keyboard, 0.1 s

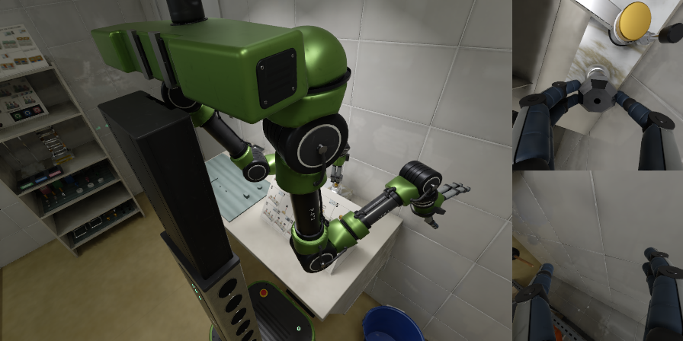R 538 645 543, 82 50 26, 44 -86 28, 126, tips 0 -75 146, 12 74 147, -12 74 147. L 291 779 893, 0 100 0, 44 0 90, 47, tips 0 32 145, 12 -32 146, -12 -32 147. Base. Camera 939, -7 61 79, 99 12 0

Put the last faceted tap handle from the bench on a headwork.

L> f5 x15
